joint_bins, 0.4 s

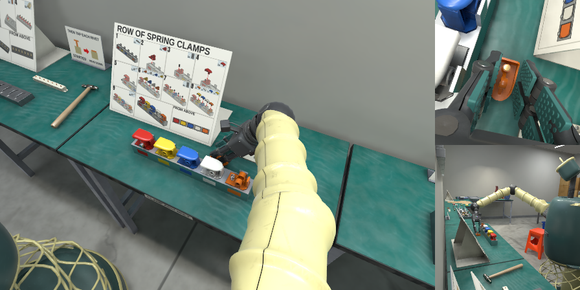R joints 126 50 39 96 -30 -63 -92, 732 -276 47, -17 54 -82, 96 29 0, 25. Torso joints 465. Base. Camera 377 -571 637, 48 42 -77, 67 -74 1

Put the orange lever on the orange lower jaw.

126 128 127 129 127 130 127 58 128 128 128 128
